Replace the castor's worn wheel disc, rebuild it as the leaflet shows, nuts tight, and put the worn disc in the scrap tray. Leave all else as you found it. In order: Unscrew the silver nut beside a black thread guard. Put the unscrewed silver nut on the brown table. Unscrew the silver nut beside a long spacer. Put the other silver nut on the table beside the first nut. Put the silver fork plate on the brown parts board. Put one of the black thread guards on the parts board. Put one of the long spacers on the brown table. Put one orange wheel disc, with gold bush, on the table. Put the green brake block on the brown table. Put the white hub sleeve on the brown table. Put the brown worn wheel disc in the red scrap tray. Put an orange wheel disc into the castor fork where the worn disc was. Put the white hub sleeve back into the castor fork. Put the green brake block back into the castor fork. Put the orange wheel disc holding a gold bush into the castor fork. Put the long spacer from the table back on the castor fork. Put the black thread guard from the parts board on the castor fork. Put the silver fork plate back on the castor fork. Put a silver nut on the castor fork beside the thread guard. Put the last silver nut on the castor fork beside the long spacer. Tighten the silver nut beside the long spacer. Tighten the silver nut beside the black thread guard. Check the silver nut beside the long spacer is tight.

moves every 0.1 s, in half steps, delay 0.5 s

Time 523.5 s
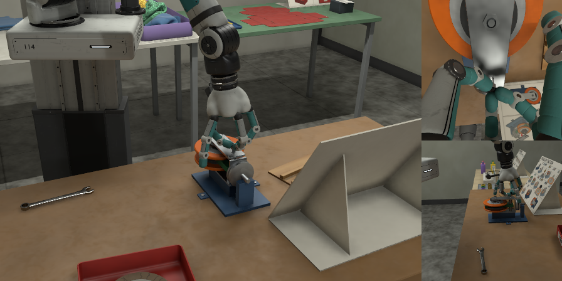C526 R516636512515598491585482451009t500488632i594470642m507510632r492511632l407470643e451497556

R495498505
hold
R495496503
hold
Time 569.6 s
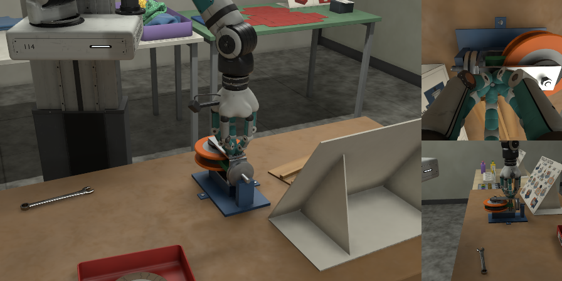C526 R515635512501600500562500579008t500489648i513496647m507511648r493509647l490497646e454502554

R497506504500572500500
R497506504500572500500
R497506504500574500500
R497508504500574500500
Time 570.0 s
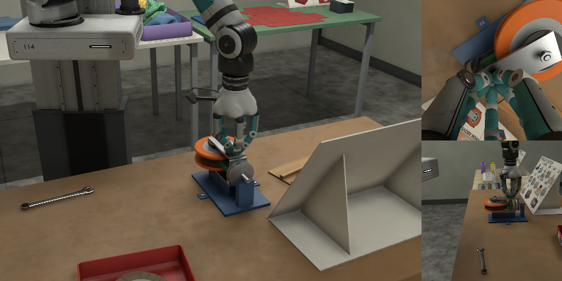C526 R515635512500600499593500536007t500489647i512496647m507511648r493509647l490497646e454502554

R499506504500572500500
R499506504500572498500
R497506504500572498500t499509496r506496497l506501497
R497506504500574500500
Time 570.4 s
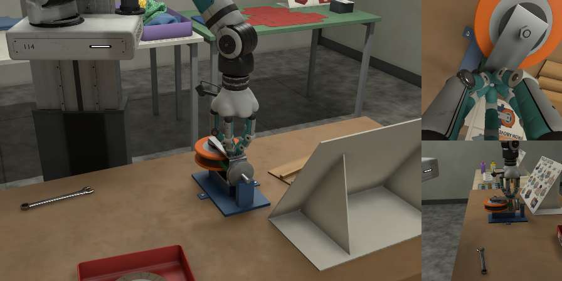C526 R515635512500600500599500484007t500489647i512496647m507511648r493509647l490497646e454502554

R500506502500574500500
R500508502500572500500
R498506502500572498500
R498506502500572498500
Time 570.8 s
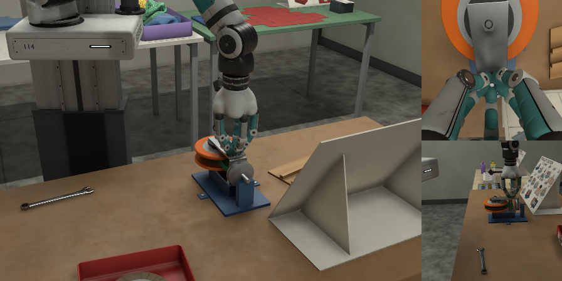C526 R515635512500600499577499436007t500489647i512496647m507511647r493509647l489497647e454502554

R498506502500572500500
R498506502502574500500t499508496i494502497m494489493r507496496l506502497
R498508502500574500500
R498508502500572500500t499504497i495502497r506495495
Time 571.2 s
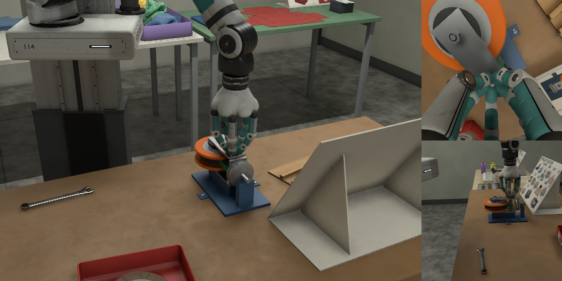C526 R515635512500600499534499406007t500489647i511497646m507511648r493509647l489497647e454502554

R498508502500572500500t500503498i493502497m496494496r503493496l507501496
R498508502500574500500
R498508502500572500500t500504498i493502496m495494496r503494496l507501496
R495508503500572498500
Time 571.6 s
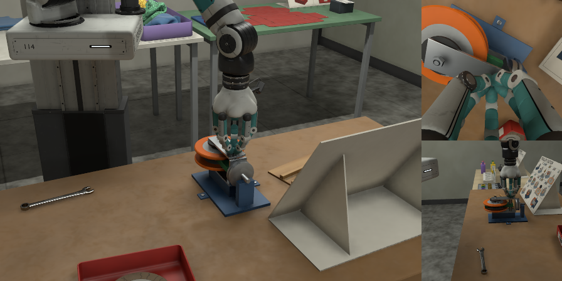C526 R515634512500600500481500402001t500493645i509498645m505508646r495509646l491498645e454502554

R495506503500574498500
R497506504500574500500
R497506504500572500500
R497508504500572500500
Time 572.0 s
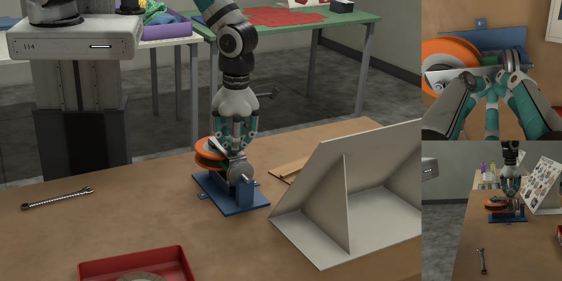C526 R516634512500600499434499425000t500493645i508498645m505507645r495508645l491498646e454502554

R497508504502572500500
R497506504502566500500
R497506504500554500500
R497506504500532500500
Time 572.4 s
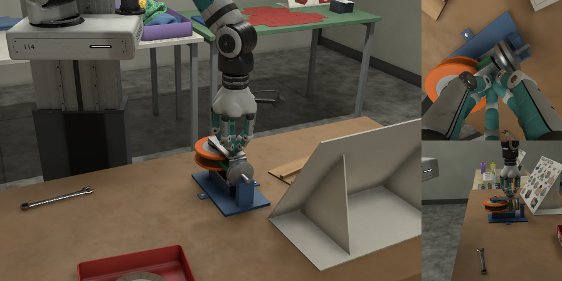C526 R516634512500600499405500469000t500493645i508498645m505507646r495508645l491498645e454501554

R497506504500512500500
hold
hold
R498498502
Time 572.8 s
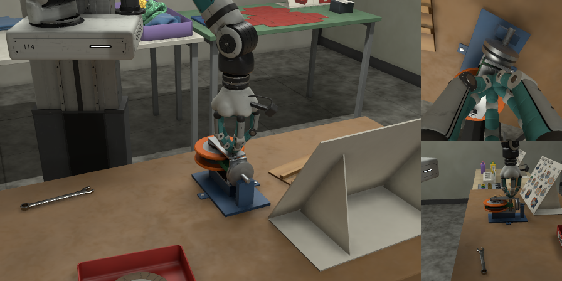C526 R515634512500600500402500518000t500493645i508498645m505507646r495508645l491498645e454502554

hold
hold
hold
hold
Rt500501499i496501498m497497497r502497498l504501497
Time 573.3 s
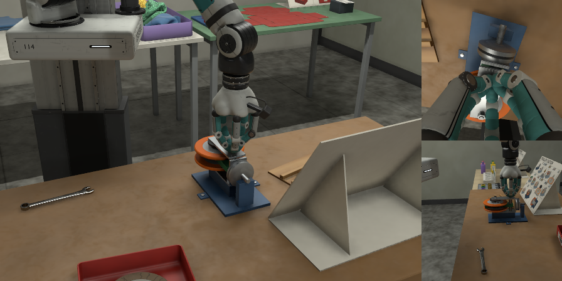C526 R515634512500600499404500527000t500493645i509498645m505507646r495508645l491498645e454502554

Rt500494500i503498500m502503499r497503500l497498499
Rt500488501i510496501m506508501r494508501l491496501
Rt500488502i510496502m507509502r493509502l490496502
Rt500492501
Ri504499501r498503501
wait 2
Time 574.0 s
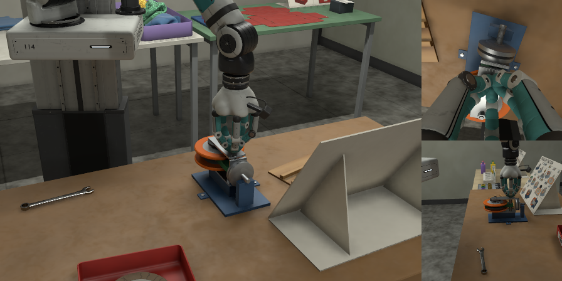C526 R515634512500600500404500527004t500490645i510497645m506508645r494509645l490497645e454502554

hold
R497500504
R497500506500482500500
R497496504500460500500
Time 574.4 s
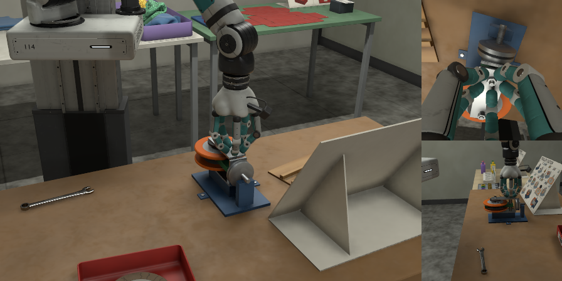C526 R515634512500600500404500527024t500480646i519494647m512516647r488516647l481494647e454502554

R498494502500432500500
R498496502500408500500
R498498502500396500500
R498498502500392500500
R498498502500392500500
R498496502500392500500
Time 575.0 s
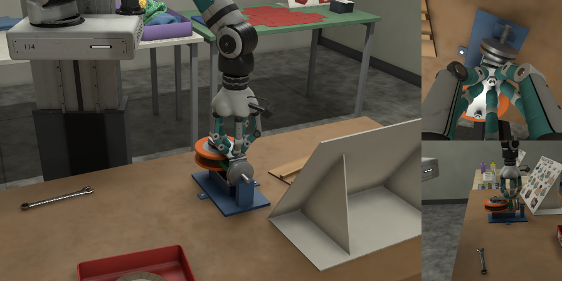C526 R515634512500600500400500507024t500480646i519494647m512516647r488516647l481494647e454501555

R498498502500392500500
R498498502500392500500
R498498502500394500500
R498498502500394500500
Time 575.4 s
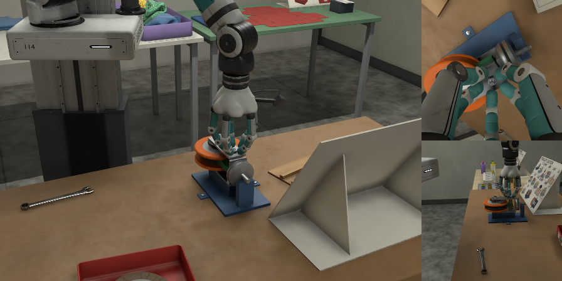C526 R515634512500600500424500435024t500480646i519494647m512516647r488516647l481494647e454501555

R498498502500392500500
R497498504500392500500
R497498504500392500500
R498498502500392500500
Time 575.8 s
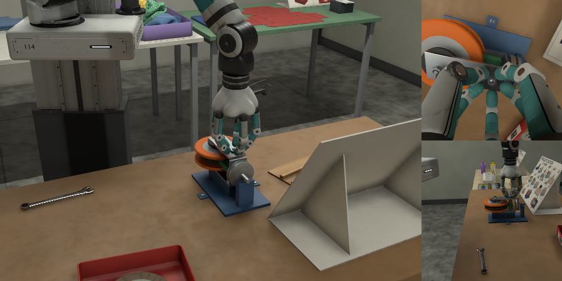C526 R515634512500600500493500400024t500480646i519494647m512516647r488516647l481494647e454501555

R498498502500392500500
R498498502500392500500
R498498502498394500500
R498498502498394500500
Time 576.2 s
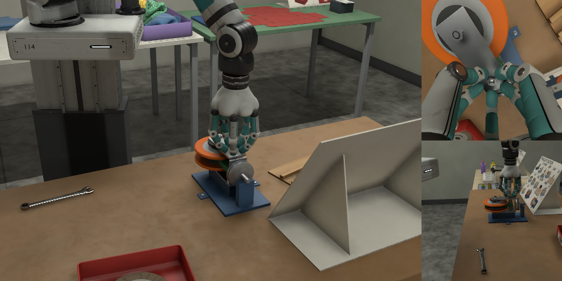C526 R515634512500600500567500425024t500480646i519494647m512516647r488516647l481494647e454501555

R498498502500392500500
R498498502500392500500
R498498502500392500500
R497496504498392500500
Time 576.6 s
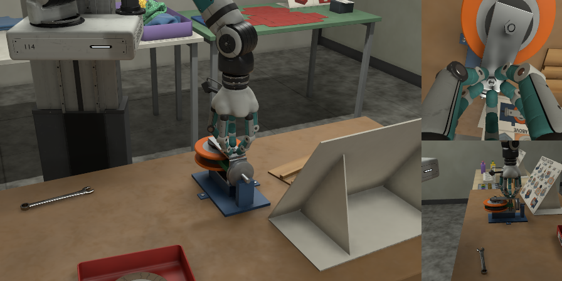C526 R515634512500600500600500496024t500480646i519494647m512516647r488516647l481494647e454501554

R499496504498392500500
R500498502500392500500
R498500502500394500500
R498502502500394500500
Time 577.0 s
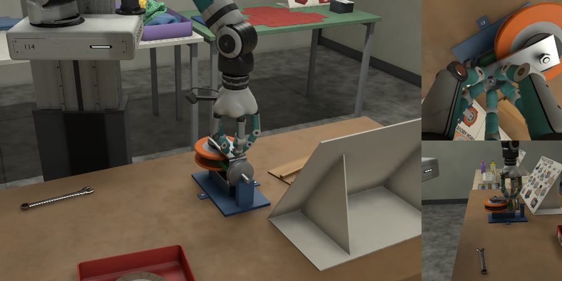C526 R515634512500600500573500569024t500480646i519494647m512516647r488516647l481494647e454501554

R498500502500410500500
R498500502498434500500
R498500502498462500500
R498498502
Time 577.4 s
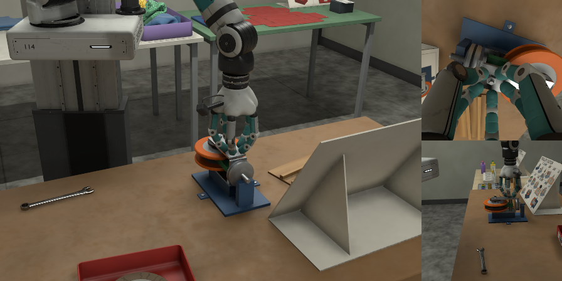C526 R516634512500600500501500600024t500480646i519494647m512516647r488516647l481494647e454501554

R498498502500498500500
hold
Rt500501500i499500500m499499500r501499500l501501500
Rt500504500i495501500m497496500r503496500l505502500
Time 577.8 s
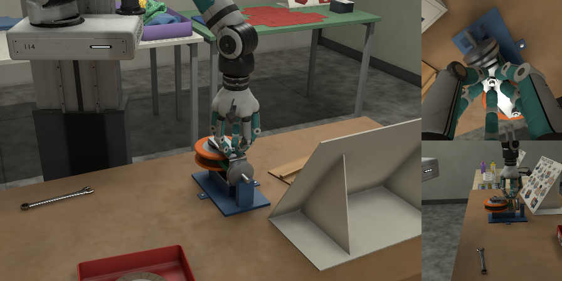C526 R515635512500600500445500584024t500480646i519494647m512516647r488516647l481493647e454502554

Rt500505500i495502500
Rt500505500i495502500m497495500r503495500l505502500
Rt500505500i494502500m497495500r503495500l506502500
Rt500505500i494502500m497495500r503495500l506502500
Rt500505500i498501499m499499499r504495499l506502499
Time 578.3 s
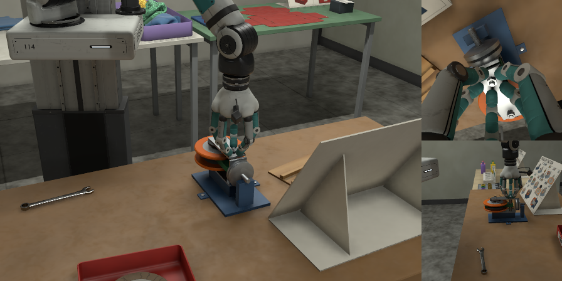C526 R515635512500600500443500582021t500481646i518494647m511515647r489515647l482494647e454502554

R498502502t500501499i496501498m498497498r502497498l503501498
R498506502t500504497i491503495m495493495r505494495l508502495
R498508502t500505496i489503494m493491494r505492494l509503494
Ri490503495
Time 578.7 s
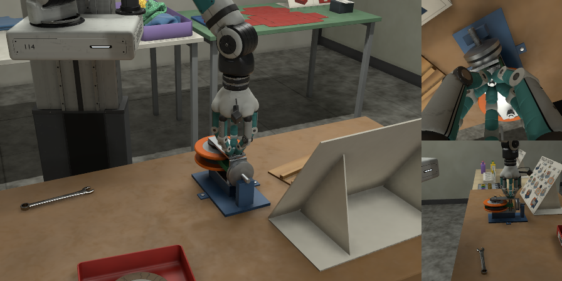C526 R515635512500600500443500582010t500487647i513496648m508511648r492510648l488496648e454502554

R498508502t500504498m494492495
R498510502
Rr506494496
hold
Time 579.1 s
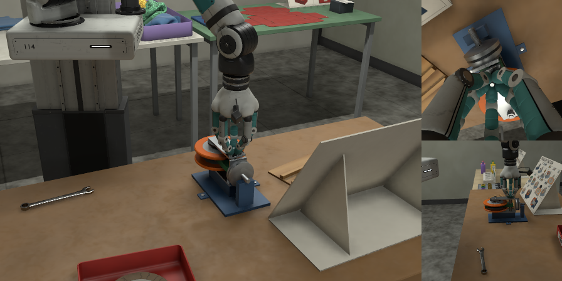C526 R515635512500600500443500582007t500489646i512496647m507510647r493509647l490497647e454502554

R498510502500518500500
R498510502500540500500
R498510502500556500500
R498510502502566498500
R498510502502572498500i491505495l507502496
R498510502500574500500
R498510502500574500500
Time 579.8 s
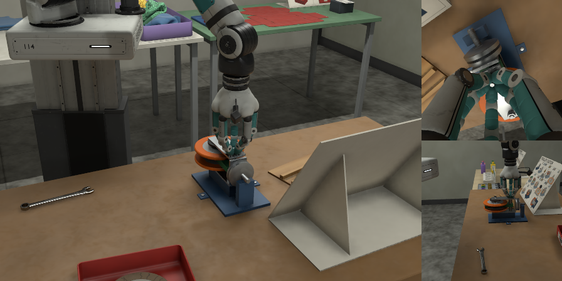C526 R516635512500600499451501587007t500489646i512496647m508510647r493510647l490497646e454502554

R497510504500572500500
R498510502500572500500
R498510502500572500500i492506495r505493495
R497510504500574498500
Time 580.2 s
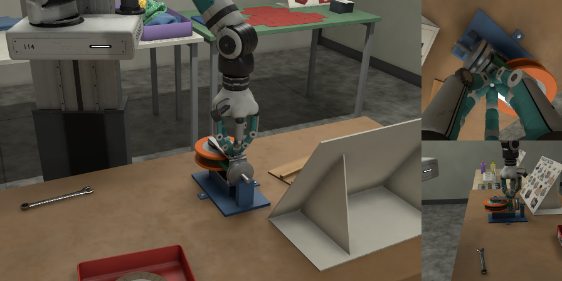C526 R516635512500600500497500600007t500489646i512495647m508510647r494510647l490497646e454502554

R497510504500574498500
R498508502500572500500
R498510502502572500500
R497510504500572500500
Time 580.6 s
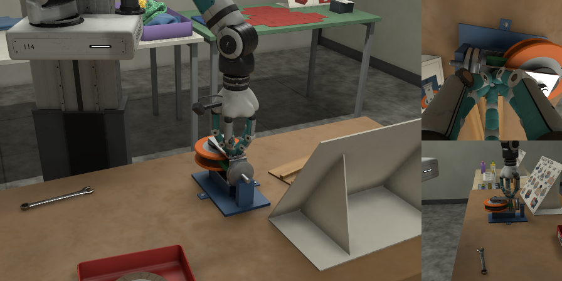C526 R515635512500600499548501588007t500489646i512495647m508510647r494509647l490497646e454502554

R497510504500574500500i491507495r504495497l507501497
R497510504500574498500
R495510503500572498500
R497510504500572500500
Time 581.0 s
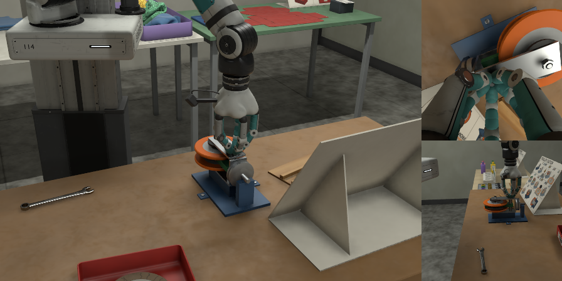C526 R515635512500600499586500551006t500489646i512495647m508509647r494508646l490497646e454502554

R498510502502572500500
R498510502502574500500
R495512503500574500500i492501496m497496498r502497498l508501496
R495512503500572500500i494500496m497496497r503496497
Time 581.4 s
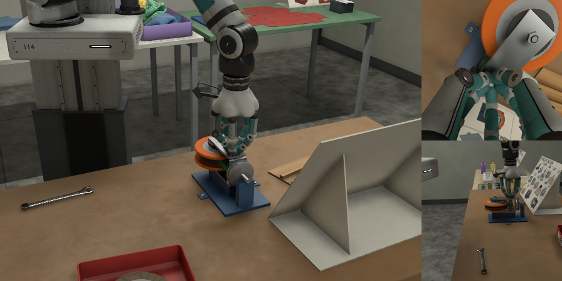C526 R515635512501600499600499500006t500488646i512496647m507509646r494508646l489496647e454502554

R495512503500572500500i493500496l507501496
R495512503502574500500
R495510505502574500500i495503497
R497510506500572500500i494502497
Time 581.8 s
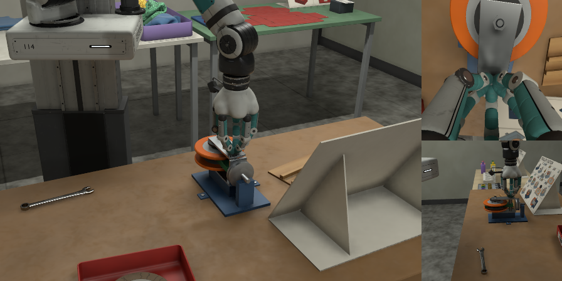C526 R516635512500600500586500449001t500490645i510500646m504507645r495506645l491498646e454502554

R497510506500572500500
R497512506500574498500
R497510504500574498500
R497510504502572500500
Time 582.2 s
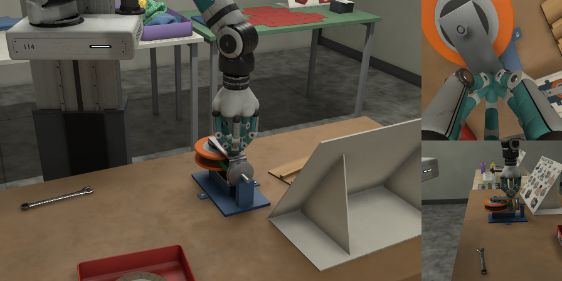C526 R516635512500600500548500412001t500490645i509497645m505507645r495506645l490499646e454502554

R497510504502572500500
R497510504500574500500
R497510504500574500500
R497510504500572500500
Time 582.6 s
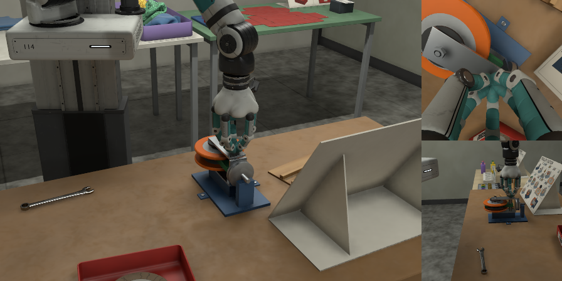C526 R516634512500600499497499400002t500490645i508495645m506506645r497508645l490500645e454502554

R497510504500572498500
R497510506500574498500
R497510506500574500500
R499510506502574500500
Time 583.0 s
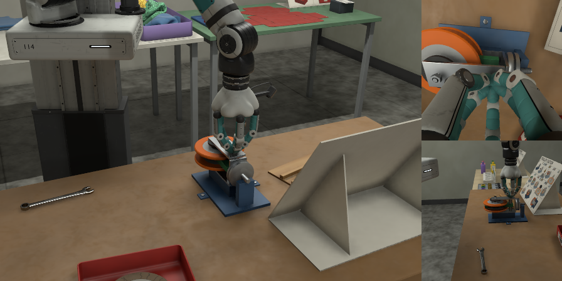C526 R515634512500600499447499415002t500490645i507496645m506505644r497509645l489502646e454502554

R499510506502574500500
R499510506500572500500
R499510506500566500500
R499510504500558498500m495498498
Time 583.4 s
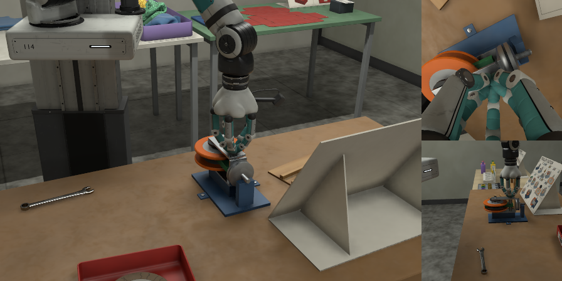C526 R515635512500600499411500454003t500490645i507495645m506505645r497509645l489504645e454502554

R497512504500538500500
R499510504500518500500
hold
hold
